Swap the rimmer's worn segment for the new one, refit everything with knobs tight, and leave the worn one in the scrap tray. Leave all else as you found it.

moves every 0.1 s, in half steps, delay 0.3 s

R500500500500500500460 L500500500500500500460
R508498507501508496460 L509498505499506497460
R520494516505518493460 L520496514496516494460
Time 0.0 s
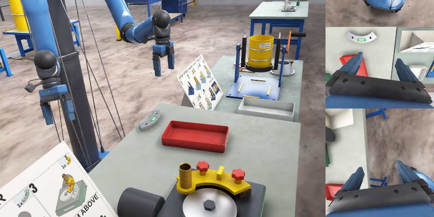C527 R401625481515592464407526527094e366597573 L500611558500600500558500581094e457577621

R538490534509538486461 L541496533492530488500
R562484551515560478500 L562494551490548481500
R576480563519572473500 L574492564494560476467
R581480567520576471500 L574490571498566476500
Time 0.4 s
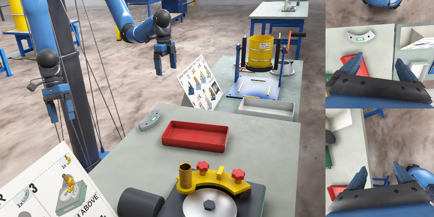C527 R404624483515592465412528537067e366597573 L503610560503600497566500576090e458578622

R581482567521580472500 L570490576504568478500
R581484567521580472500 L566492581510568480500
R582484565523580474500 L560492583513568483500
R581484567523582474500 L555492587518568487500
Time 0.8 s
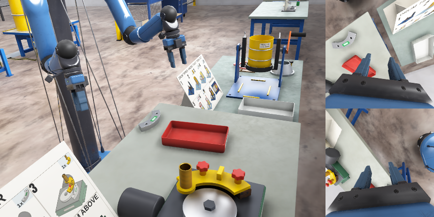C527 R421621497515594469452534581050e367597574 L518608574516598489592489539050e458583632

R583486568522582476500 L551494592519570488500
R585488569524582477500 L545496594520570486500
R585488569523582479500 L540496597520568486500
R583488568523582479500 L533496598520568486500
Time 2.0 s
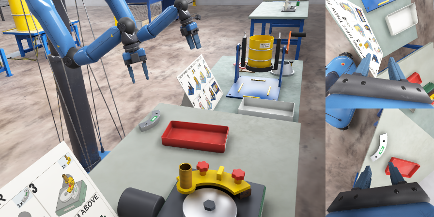C527 R476612542517598486598485512050e395591570 L543605630530595489545476414050e459590657

R583492568523584490500
R583494568524584492500
R581496567524584494500
R580496565524582494500
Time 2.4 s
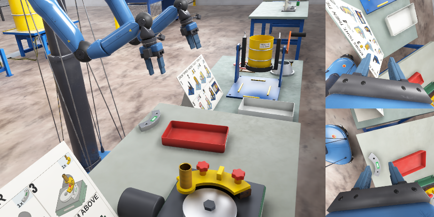C527 R492611555518598491587480455050e409584573 L543605630531595490543477413050e459590657

R567496553519566494500
R545496534514546497500
R523498517507526498500
R508498507503510499500
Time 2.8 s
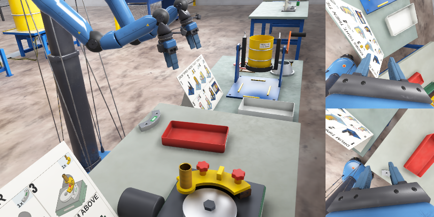C527 R512610572518598498536491407050e422575577 L543606630531595490543477413050e459590657

hold
hold
hold
B501499500
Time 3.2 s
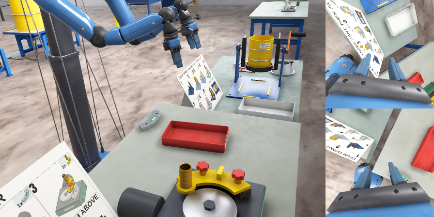C527 R516610576519598499519495402050e427570578 L543606630531595490543477413050e459590657

B503497500
B505494499
B508492498
B511489498
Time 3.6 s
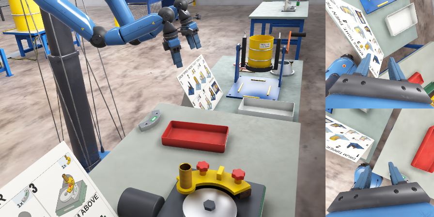C527 R516610576519598499520495402050e427570578 L543606630531595490543477413050e459590657

R500502496 B514486498
B517483497
B519480496
B521478496
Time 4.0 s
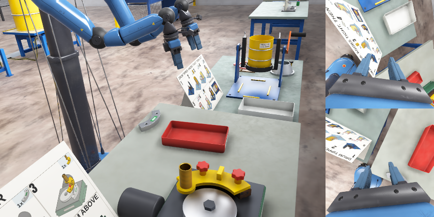C527 R517610569519598499519495402050e428570573 L544605623531594490543476413050e460590652

B523476496
B525474496
B527472496
B529470495
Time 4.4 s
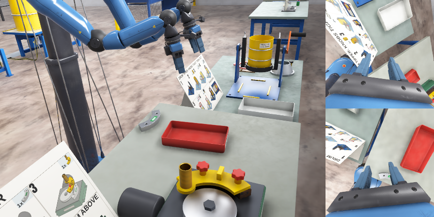C527 R518610555519598499518495402050e429570561 L546606609531595489542477412050e462590639

B530468494
B532467494
B533466495
B534465495
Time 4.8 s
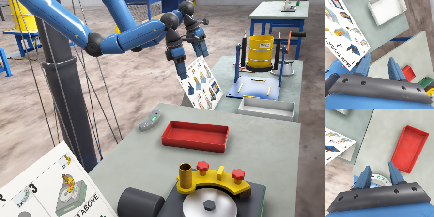C527 R519610535519598498517495402050e430570543 L548606589531595489541476412050e464590621

B534464494
B535464493
B535464494
B535463494
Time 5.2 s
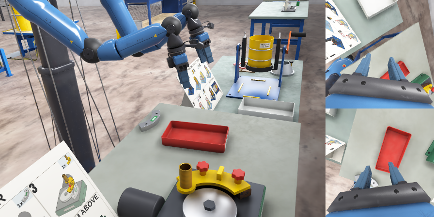C527 R520610512519598498515495401050e431570522 L550606565531595489539477411050e467590599

B535463494
B535464494
B534465494
B533465494
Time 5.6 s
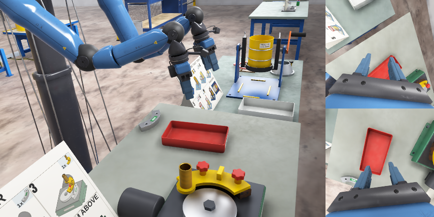C527 R521610487519598498513495401050e432570498 L551606539530595488537477410050e469590575

B532466494
B531468495
B530470495
B529471495
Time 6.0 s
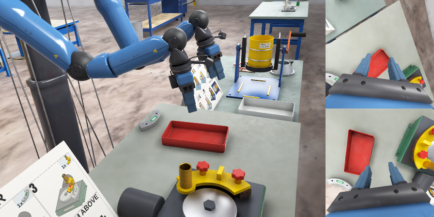C527 R521610462519598498511495401050e433570476 L553606514530595487536477410050e471590551

B526472495
B524474496
B522477496
B520480497
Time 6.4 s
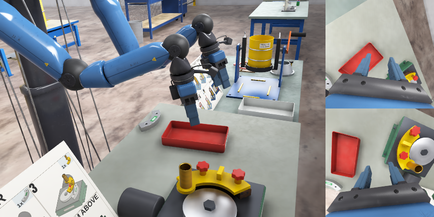C527 R521610442519598497510495401050e433570456 L553606493530595487534477409050e472590531

B518482497
B515484497
B513487498
B510490498
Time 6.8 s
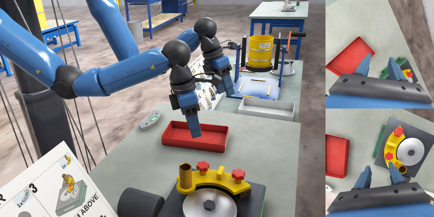C527 R521610426519598497509496400050e433570441 L553605477530595487533477409050e473590515

B507493498
B504495499
hold
hold
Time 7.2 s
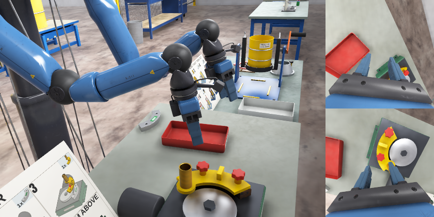C527 R521610418519598497508496400050e433570432 L554606469530595487533477408050e474590506

hold
hold
hold
hold
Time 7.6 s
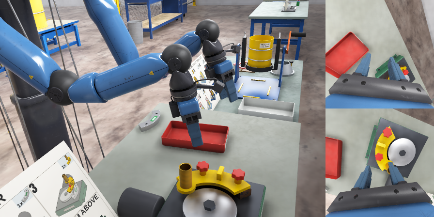C527 R520610417519598497508495400050e432570430 L554605468530595487533477408050e473590505

hold
R500508500e500510500 L500508500e500510500
R499524502e500524500 L499524502e500524500
R499540502e500538500 L499540502e497536501
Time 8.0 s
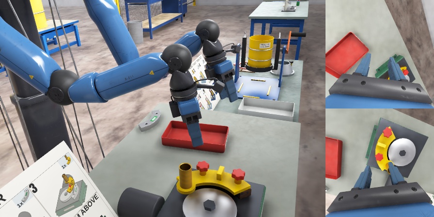C527 R520610417519598497508495400050e432570431 L554606468530595486533477408050e473590505

R500550500e498542499 L500550500e495542502
R500546500e498542499 L500546500e497542501
R500542500e500540500 L500542500e500540500
R500538500e500540500 L500538500e500540500
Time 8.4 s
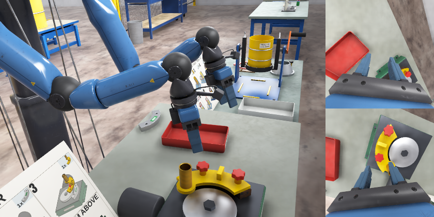C527 R520617417519598497508495400050e432575431 L554612468530594486533477408050e473595505

R498536499e500540500 L498538499e500540500
R500530500e500538500 L498530499e503538499
R500518500e503530499 L500518500e505530498
L500504500
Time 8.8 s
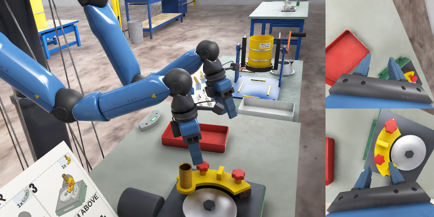C527 R520625417519598497508495400050e432584431 L554621468530595486533477408050e473604505

hold
hold
hold
R500502500499500502500
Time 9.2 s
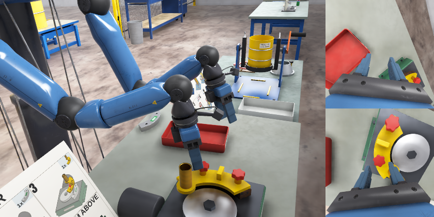C527 R521629417519598497508495400050e432590430 L554625468530595486533477408050e474610505

R508504501502500511500
R517506500504498519500
R522516500504498523500
R517526500504498523500
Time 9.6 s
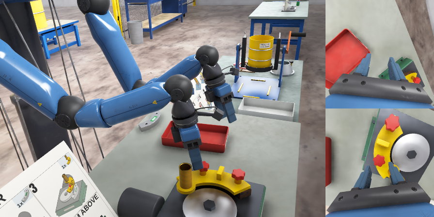C527 R520630417518598497508495400050e433590430 L553625468530595486533477408050e474610505

R508526501503498514500
R502524501500500504472
R497516501
hold
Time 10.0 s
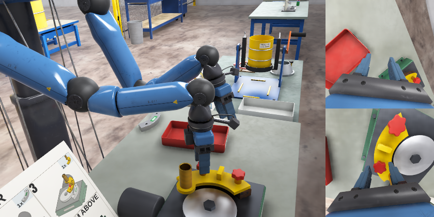C527 R525634417500600500510500400050e444576429 L554625468530595486533477408050e474610505

hold
hold
hold
R499500502500494500500
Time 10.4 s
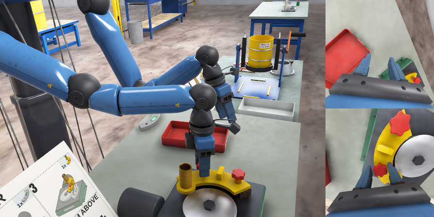C527 R525637417500600500509500400037e446573429 L553625468530595486533477408050e474610505

R499500502500456500500
R499500502500412500500
R499500502500390500500
R499500502500384500500
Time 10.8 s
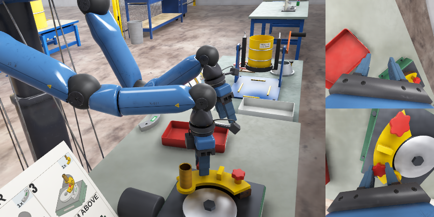C527 R525637417500600500515500401032e446573429 L554625468530595486533477408050e474610505

R499500504500384500500
R499500504500386500500
R499500504500386500500
R498500506500384500500
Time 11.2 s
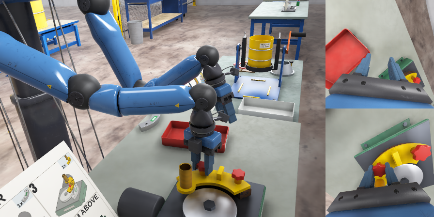C527 R525637417500600500576500435032e446573429 L554625468530595486533477408050e474610505

R498500506500384500500
R496500505500384500500
R496500505500384500500
R496500505499384502500
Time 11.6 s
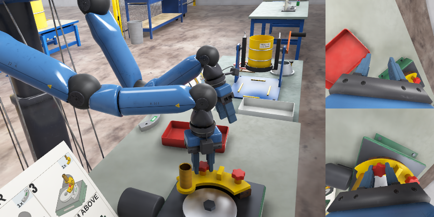C527 R525637416500600500596500527032e446573429 L554625468530595486533477408050e474610505

R496500505500386500500
R494500504500386500500
R495500502499384502500
R495500502500384500500
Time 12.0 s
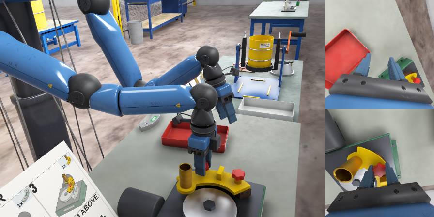C527 R525637417500600500541500591032e446573429 L554625468530595486533477408050e474610505

R495500502500384500500
R495500502500386500500
R496500500500386500500
R496500500500386500500
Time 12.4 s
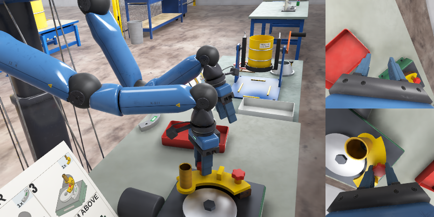C527 R525637417500600500456500590032e446573429 L554625468530595486533477408050e474610505

R496500500500386500500
R496500500500384500500
R496500499500384500500
R498500499500390500514
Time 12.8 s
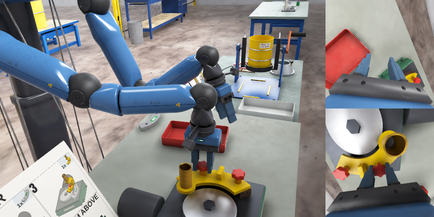C527 R525637417500600500403500524032e446573429 L554625468530595486533477408050e473610505

R498500499500430500512
R498500499500476500500
R498500499500496500500
hold
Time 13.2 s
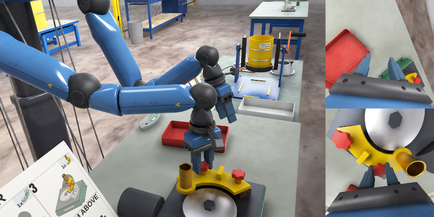C527 R525637417500600500416500446032e446573429 L554625468530595486533477408050e473610505

R500498500
hold
hold
hold
R500498500500548500500
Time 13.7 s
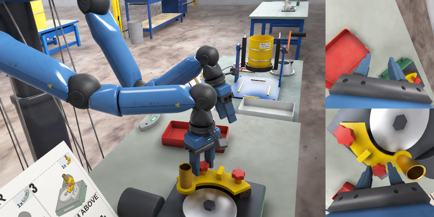C527 R525637417500600500419500442044e446573429 L554625468530595486533477408050e473610505

R500498500500598500500
R500500500500612500500
R500500500500614500500
R500498500500614500500
R500498500500614500500
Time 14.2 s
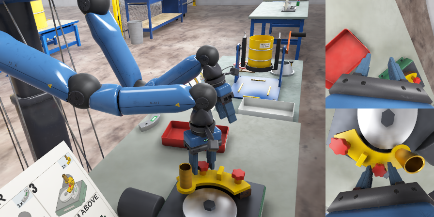C527 R525637417500600500403500475044e446573429 L554625468530595486533477408050e474610505

R499500502500614500500
R499500502500614500500
R500500500500614500500
R498500499500614500500
